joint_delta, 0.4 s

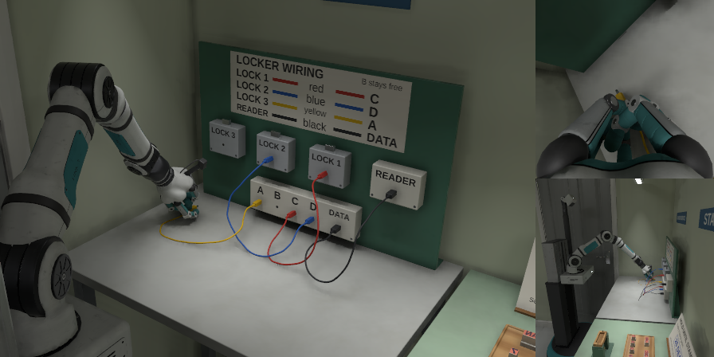R joints -27 50 85 110 -24 96, 772 251 32, 66 -10 -74, -73 11 -67, 28, tips 0 20 120, -21 6 83, 15 21 145, -13 16 142, 11 14 100. Torso joints 613. Base. Camera -394 -711 788, 77 48 -41, 53 -85 1

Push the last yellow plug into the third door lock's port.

R500502499501500499513t500507488i501501509m500500502r495512505l506496495 B500500500
